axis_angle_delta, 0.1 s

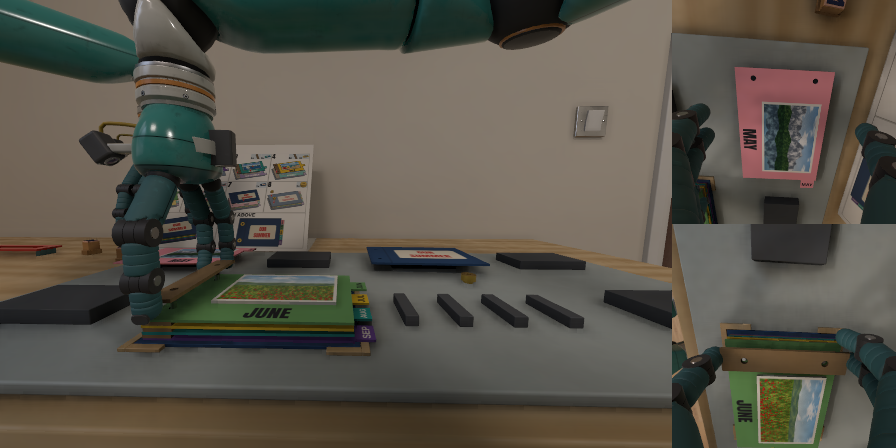R 410 147 47, 2 0 -100, 99 10 2, 101, tips 0 -61 145, 12 53 147, -12 61 146. L 584 294 84, 0 1 -100, 100 1 0, 126, tips 0 73 145, 12 -71 147, -12 -71 147. Base. Head 1 6. Camera 187 2 118, 99 2 -10, 2 -100 0

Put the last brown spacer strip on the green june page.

right position: 0.0 0.0 -0.5; gripper: 8.6; thumb: 0.0 0.5 0.2; index: 0.0 0.0 0.0; middle: 0.0 -0.9 0.1
left position: 0.0 0.0 0.0; gripper: 12.6; thumb: 0.0 0.0 0.0; index: 0.0 0.0 0.0; middle: 0.0 0.0 0.0
base: 0.0 0.0 0.0
head: 0.1 0.0
